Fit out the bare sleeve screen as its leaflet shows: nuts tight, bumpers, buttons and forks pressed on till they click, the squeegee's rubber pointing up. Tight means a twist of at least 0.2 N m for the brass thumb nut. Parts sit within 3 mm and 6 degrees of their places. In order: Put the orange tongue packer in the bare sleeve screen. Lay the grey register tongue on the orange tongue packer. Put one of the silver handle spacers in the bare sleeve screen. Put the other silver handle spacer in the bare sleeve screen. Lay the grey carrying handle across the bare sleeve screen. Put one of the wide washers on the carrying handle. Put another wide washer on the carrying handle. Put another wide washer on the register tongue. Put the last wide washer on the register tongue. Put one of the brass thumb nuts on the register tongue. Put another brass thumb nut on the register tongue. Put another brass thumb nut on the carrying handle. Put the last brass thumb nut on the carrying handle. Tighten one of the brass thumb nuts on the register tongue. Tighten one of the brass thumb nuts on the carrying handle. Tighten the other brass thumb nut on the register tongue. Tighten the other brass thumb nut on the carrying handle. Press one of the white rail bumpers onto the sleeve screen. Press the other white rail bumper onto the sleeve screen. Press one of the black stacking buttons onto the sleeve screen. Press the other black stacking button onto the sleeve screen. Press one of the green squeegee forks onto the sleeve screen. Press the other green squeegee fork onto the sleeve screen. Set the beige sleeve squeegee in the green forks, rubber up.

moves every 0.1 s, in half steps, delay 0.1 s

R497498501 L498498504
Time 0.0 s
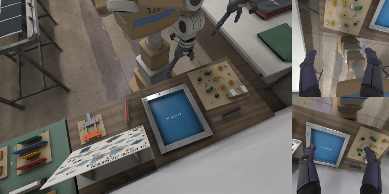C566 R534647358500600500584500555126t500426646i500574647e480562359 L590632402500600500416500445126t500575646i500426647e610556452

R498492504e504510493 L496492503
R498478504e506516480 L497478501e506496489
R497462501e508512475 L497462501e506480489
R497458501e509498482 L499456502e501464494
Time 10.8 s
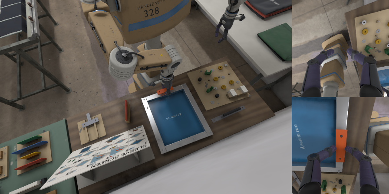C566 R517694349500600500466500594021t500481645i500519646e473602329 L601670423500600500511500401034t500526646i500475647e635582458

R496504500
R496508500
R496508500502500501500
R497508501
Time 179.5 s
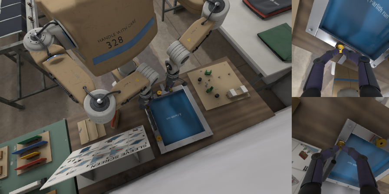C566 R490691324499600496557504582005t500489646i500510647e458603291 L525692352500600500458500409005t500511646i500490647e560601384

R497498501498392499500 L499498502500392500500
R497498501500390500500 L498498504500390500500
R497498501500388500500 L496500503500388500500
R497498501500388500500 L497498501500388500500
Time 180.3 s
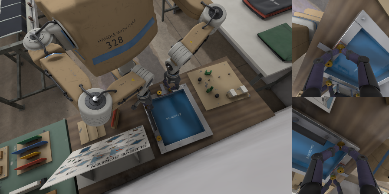C566 R490691324505600499413505550005t500489646i500511647e457597288 L525692352500600499594500466005t500511646i500490647e561610386

R497504501500414500500 L499504502500414500500
R496514500500458500500 L496516503500458500500
R496514500500514500500 L497516501500514500500
R498512499500568500500 L496514503502570501500
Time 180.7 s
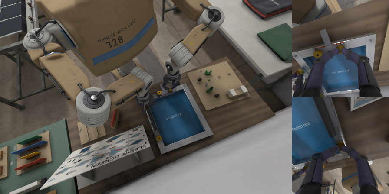C566 R490692324505600501400505504004t500489646i500510646e456597288 L525693352500600499599500515005t500511646i500490646e560611387

R498512499502604501500 L499514502502604501500
R498512499500614500500 L499512502500612500500i500499501
R498512499500614500500i500501502 L496512503500614500500
R498512499500612500500 L496512503502612501500
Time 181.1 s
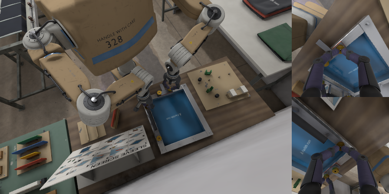C566 R490692324505600498428505569004t500489646i500510645e456602289 L525694352501600499583499445005t500511645i500490646e560608385

R498512499500614500500 L496512503502614501500
R498512499500614500500 L496512503500614500500
R498512499500614500500i500501503 L496512503500614500500t500500502
R496512498498614499500t500499501 L496512503502614501500
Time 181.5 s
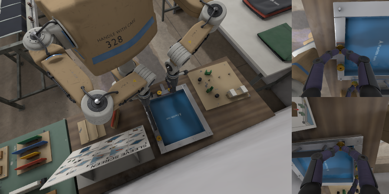C566 R490692324502600496493504600004t500489646i500510645e457605290 L525694352501600499525499403005t500511645i500489646e560605384

R496512498498614499500 L496512503502614501500t500501502i500500502
R497512496500612500500i500502503 L497512505502612501500
R496512495500614500500 L497514505502614501500
R495512497497614501500i500503503 L498514504500614500500t500503501
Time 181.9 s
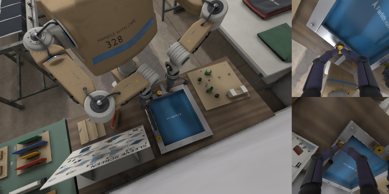C566 R490692324498600496576504565004t500489646i500509646e457608292 L525693352500600500437500422004t500510646i500489647e560599383

R495512497497616501500 L498514504500616500500
R495512497500616500500i500504503 L498514504501616498500
R495506497500590500500t500501500 L496508503501590498500i500500501
R494496499499544502500i500505503 L496496503500544500500
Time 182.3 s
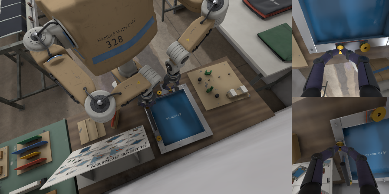C566 R490692324496600499599504489004t500488646i500509646e457608291 L525694352500600500400500493004t500511646i500490647e558595381

R495492502496488503500 L497492505502490501500
R496492503496434503500i500505502 L498492504500434500500
R497496505496400503500i500504501 L496494503500400500500t500499499i500500499
R497498505498392504500i500500499 L496498503500392500500
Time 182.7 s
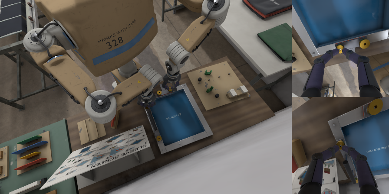C566 R490691324495600496599506511007t500489646i500513649e459605293 L525693352500600500404500471007t500512647i500490648e559597382

R498498504499414502500i500498498 L498498504500412500500
R497498501499458502500 L499498502500458500500
hold
hold
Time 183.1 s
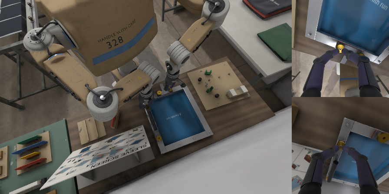C566 R490691324496600493582507557005t500489646i500511647e460604293 L525693352499600500430500429005t500511646i500490647e560599383

hold
R499498502502476501500 L498498504499476497500
R499498502503430504500 L498498504500430500500
R497502501506424501500 L497504501500424500500
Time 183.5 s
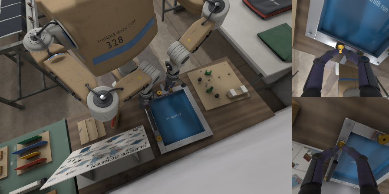C566 R490691324496600493572508568005t500489646i500511647e461603293 L525693352500600500441500419005t500511646i500490647e560600383

R496512495512460495500 L500516500499460497500
R494516495513514493500 L496518498499514497500
R494512495507568495500 L497514501501568498500
R496512495503602499500t500499500i500499500 L499514502502602501500
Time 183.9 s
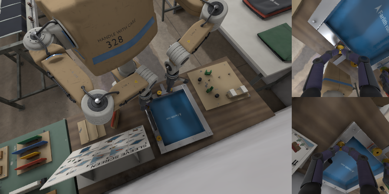C566 R490692324500600500562500579005t500490646i500512646e455605289 L525694352501600499453500412005t500510645i500489646e559601383

R496512498500614500500 L499514502502614501500i500501501
R498512499500616500500t500498501 L499512502500616500500t500502502
R497510501502612501500i500499501 L499512502500614500500
R498504504500588500500t500496502 L500506504501590498500i500500502
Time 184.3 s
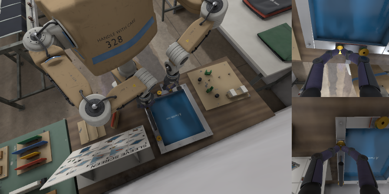C566 R490692323501600500600499509001t500491644i500509645e454609289 L525694351500600499404500474001t500509645i500491645e559596381

R499494506500546500500i500501502 L500496509501546498500t500505503i500498502
R500488509500514500500i500502502 L500490509
Rt500497502 L499492506500504500500t500504502i500498501
Rt500501500i500501500 Lt500501500i500499500
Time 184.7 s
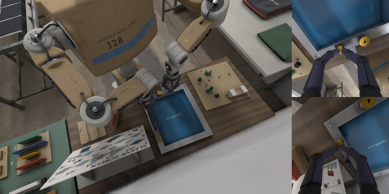C566 R490691323500600500598500479006t500488646i500510647e454609289 L525693352501600500400501504006t500513647i500490647e558594381

Lt500499499
Ri500500499 Lt500498499
R497498501500478500500t500490499i500511499 L499498502500488500500t500509499i500490500
R499498502500438500500t500487500i500513500 L499498502500464500500t500512499i500487499
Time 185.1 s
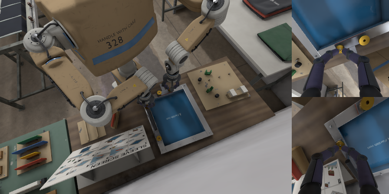C566 R490691323500600500599500485008t500487646i500512647e454609289 L525693352501600500400501501009t500513647i500488647e559594381

R499496502500412500500t500489500i500512500 L499498502500448500500
R499496502500404500500 L499498502500442500500i500493500
R499498502500402500500 L499498502500442500500
R498498504500400500500 L498498504500442500500
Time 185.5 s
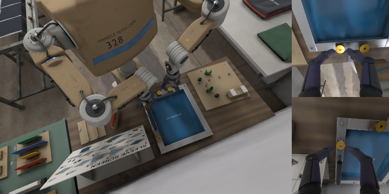C566 R490691324500600500586499552030t500476646i500523647e455606289 L525693352501600500408501460031t500524646i500477647e559597382

R497498501498422499500 L496498503500456500500
R499498502498464499500 L497498501498480499500
hold
L498498504500500500500
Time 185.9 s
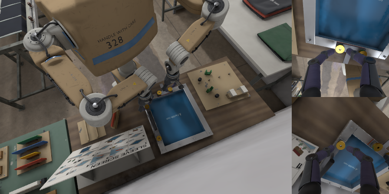C566 R490691324501600500562500578031t500476646i500524647e455605289 L525693352501600500418500442031t500524646i500476647e559598382

hold
R497504501t500506500i500495500 L499504502t500496501i500505500
R496516500 L499514502
R496520498502502501500t500506500i500495500 L497518501501500503500t500495500i500506500
R498512499t500506500i500498500 L499514502t500494500i500506500
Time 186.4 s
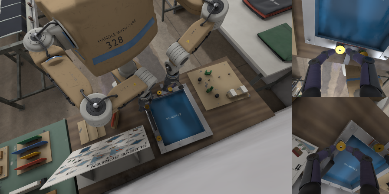C566 R490694323500600500562500578023t500481646i500521647e455607289 L525695352500600500418500442025t500521647i500480647e559600382

R496508498t500501500i500498500 L499508502t500494500i500501500
Rt500505498i500491497 Lt500498499i500504498
Rt500508496i500485495 Lt500494497i500510496
Rt500511495i500481493 Lt500491496i500517494
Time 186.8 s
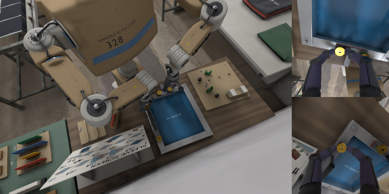C566 R490695323500600501563499578022t500484646i500522647e455608289 L525697352499600500418500442022t500518646i500480647e559601383

Lt500489495i500518493
Lt500489496
hold
R497498501497480501500t500505498i500491497
R497498501498446499500t500499500i500499500 Li500517494
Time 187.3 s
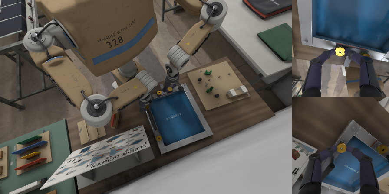C566 R490695323500600501561499579021t500484645i500522647e454608289 L525697352499600500418500442020t500518646i500482646e559601383

R497498501500442500500t500498500i500502500
R497498501500470500500t500497500i500503500
hold
R499496502500500500500
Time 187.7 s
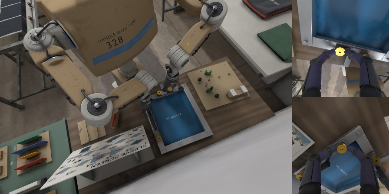C566 R489695323500600500535500594027t500481645i500525647e455606289 L525697352499600500418500442020t500518646i500481646e559601383

hold
Rt500497500i500498500
Rt500504501i500495500 Lt500481492i500529487
Rt500504501 Lt500471484i500542474
Ri500498500 Lt500468481i500546469
R497498501t500503500i500500499 Lt500467481i500546469
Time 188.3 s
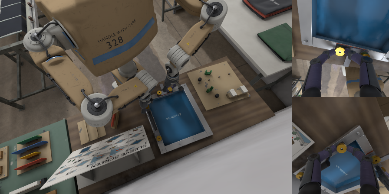C566 R490695323500600500535500594023t500484647i500523647e455606289 L525697352499600500418500442018t500516645i500482646e559601383

Rt500513494i500480492 Lt500468481
Rt500525487i500462481
Rt500532480i500451469 L499496502
hold
L499496502500514500500
Ri500453470 L499496502500536500500
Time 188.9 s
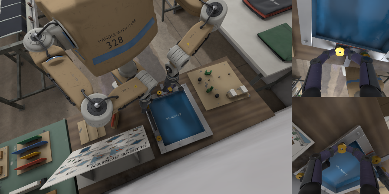C566 R489695323500600500535500594018t500487645i500521646e455606289 L525697352499600501416500446018t500516645i500482646e559601382

R498496504500512500500e503486499 L499496502498552499500
R498496504500536500500e512474504 L499496502498558499500
R499496502500544500500e510476503 L499496502500550500500
R497496501500534500500 L497496501499536502500
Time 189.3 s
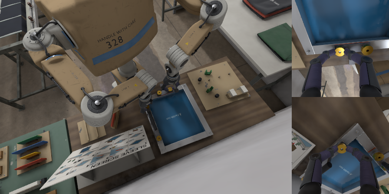C566 R489695323500600500554500584018t500487645i500521646e457603289 L525697352500600500402500481018t500516645i500482646e558598381

R499496502500524500500e504494502 L497496501499524502500
R499496502500520500500e507488504 L497496501500520500500
R499498502500500500500e500500500 L499498502500500500500
hold
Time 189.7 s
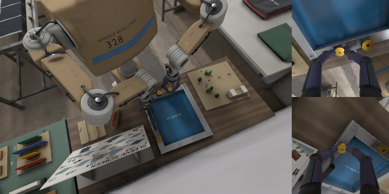C566 R489695323500600500562500578018t500486645i500521646e457602289 L525697352500600500400500492018t500516645i500482646e558598381

hold
hold
hold
R497496501500516500500
R499496502500532500500e505490503
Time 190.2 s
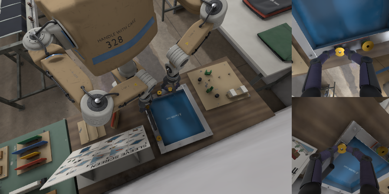C566 R489695323500600501564500577018t500487645i500521646e456602289 L525697352500600500401500490018t500516645i500482646e558598381

R499498502500540500500
R499498502498540499500 Lt500469482i500547468
R499496502500540500500
R500496500500540500500
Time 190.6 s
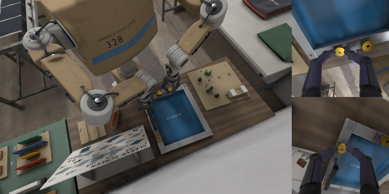C566 R489695323500600501584500555018t500487645i500521646e456602289 L525697352500600500401500490018t500516645i500482646e558598381

R500498500500540500500e502498501
R500498500498540499500e506482501
R500496500498530499500
R500496500500520500500
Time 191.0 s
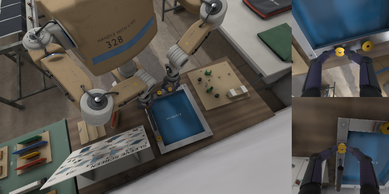C566 R489695323500600500594500533018t500487645i500521646e457601289 L525697352500600500401500490018t500516645i500482646e558598381

R501498498500514500500
R501498498500514500500
R500496500500514500500
R500496500499516502500
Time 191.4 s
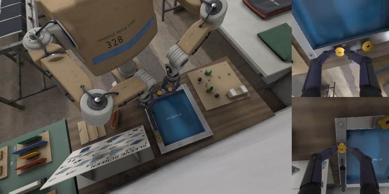C566 R489695323500600501597500523018t500486645i500521646e457601289 L525697352500600500401500490018t500516645i500482646e558598381

R499498502500496500500 L499498502500500500500
hold
hold
hold
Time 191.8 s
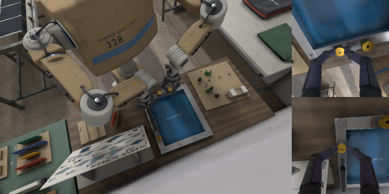C566 R489695323500600501597500524018t500486645i500521646e457601289 L525697352500600500401500489018t500516645i500482646e558598381

hold
Rt500520490i500469486 Lt500480491i500532484
Rt500503499i500494499 Lt500496499i500506499
Rt500498500i500501500 L499496502500500500500t500502500i500499500
R499496502t500497500i500504500 Lt500504500i500497500
R497492501t500490500i500507500 L499494502t500507500i500493500
R497484501t500488500i500508500 L499484502t500508500i500492500
R496478503498500499500t500490500i500504500 L499478502i500494500
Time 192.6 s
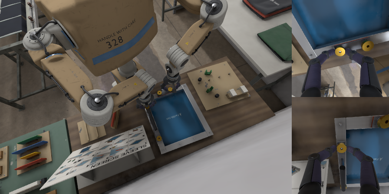C566 R489694323500600501597500523030t500479646i500526646e457600289 L525696352500600501401500489029t500523646i500477647e559597381

R498480504t500496500i500499500 L499480502498500499500t500503500i500498500
R499484502497500501500 L499484502
Rt500501500
Ri500499500
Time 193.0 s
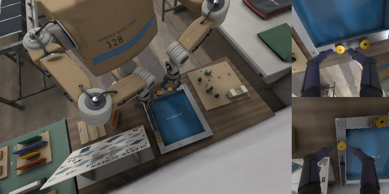C566 R489691323500600500597500523038t500472646i500527646e457598289 L525693352500600500401500489037t500527646i500473647e559595382

hold
hold
R499492502t500509500i500491500 L495496502500498500500t500491500i500510500
R499476502t500511500i500488500 L489494499500492500500t500489500i500512500
R499462497500498500500t500511500i500488500 L481492497500482500500t500489500i500512500
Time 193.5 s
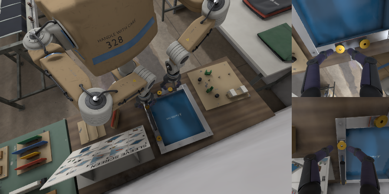C566 R489690323500600500597500523030t500477646i500523647e457597289 L525693352500600500401500488030t500523646i500477647e559595381

R502456488500494500500i500494500 L476492494500474500500t500496500i500504499
R509460473500488500500t500511496i500484494 L474492493500468500500t500489496i500518493
R515468454500478500500t500504500i500495500 L476490494500464500500t500496500i500505500
R522478441500470500500t500510496i500485493 L478490495500464500500t500497501
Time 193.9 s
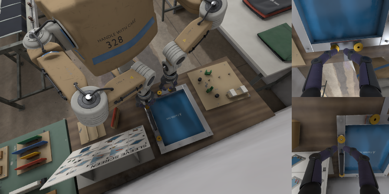C566 R491682319500600500595500530004t500489644i500510644e455591286 L520691350500600500405500468005t500512644i500491644e556596379

R522486437500468500500t500497503i500504503 L478492495500464500500t500500501i500501501
R522490441500466500500t500504498i500493497 L478492495500464500500t500486493i500521489
R520494445500464500500t500497502i500505503 L478492495500466500500t500500501i500499500
R520496445498464499500 L476492494500466500500t500502502
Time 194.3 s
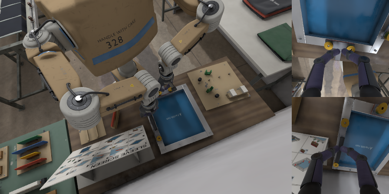C566 R496680305500600500585500553000t500491644i500506644e452588284 L515690348500600500418500443000t500508644i500496644e552597377

R520498445498464499500 L476494494500466500500
R519498447498464499500t500499501 L476496494500468500500
R520500445498464499500 L479498496500474500500i500498501
R521504443500466500500 L483500498500484500500
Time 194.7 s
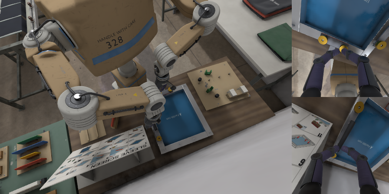C566 R500680293500600500568500574005t500489646i500510646e453586285 L510689347500600500434500425004t500511646i500491646e549599375

R522510441500470500500 L489506499498492499500
R520516449498474499500 L495508502498496499500
R514526464498480499500
R507532481498488499500 L500500504
